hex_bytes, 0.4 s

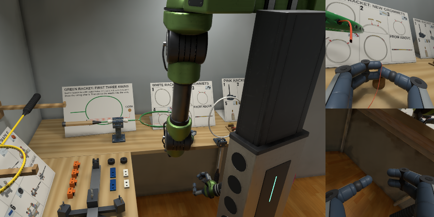R 211 924 1072, -54 22 81, 60 -58 55, 29, tips 0 -23 130, 12 22 131, -12 22 131. L 165 731 1307, 10 0 99, 99 0 -10, 0, tips 0 5 128, 12 -5 130, -12 -5 130. Base. Camera 1561, 1 42 91, 100 -3 0

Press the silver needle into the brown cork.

800800800800800800C54800800800800800800800800800800800800800800800FFF800800800800800800800800800800800800
